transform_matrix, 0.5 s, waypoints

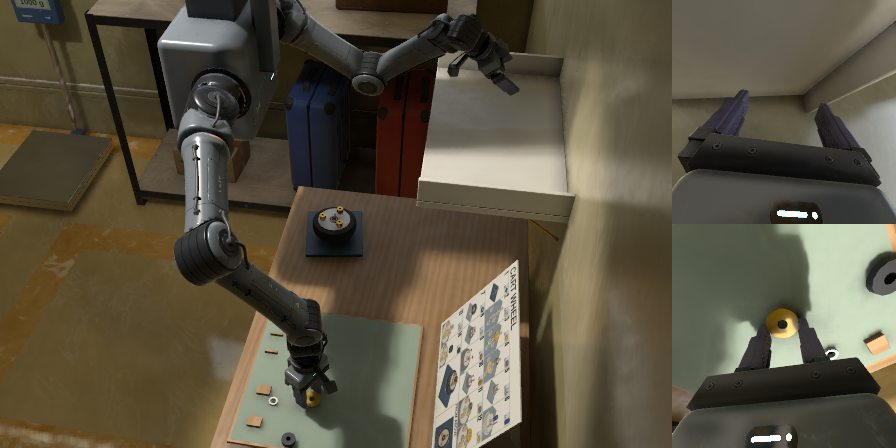R 276 -495 21, 0 0 -100, -52 -85 0, 39. L 662 243 462, 59 38 -71, -22 92 31, 94. Base. Camera 529 -1406 1459, -14 71 -69, 98 18 -2
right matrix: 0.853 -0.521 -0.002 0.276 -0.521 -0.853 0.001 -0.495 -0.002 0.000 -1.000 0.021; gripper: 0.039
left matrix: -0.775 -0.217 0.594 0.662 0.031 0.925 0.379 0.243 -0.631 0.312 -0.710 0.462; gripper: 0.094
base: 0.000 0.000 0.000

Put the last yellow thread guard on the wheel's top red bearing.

right matrix: 0.915 -0.403 0.004 0.269 -0.403 -0.915 -0.001 -0.449 0.004 -0.001 -1.000 0.080; gripper: 0.031
left matrix: -0.775 -0.217 0.593 0.662 0.031 0.925 0.379 0.243 -0.631 0.312 -0.710 0.462
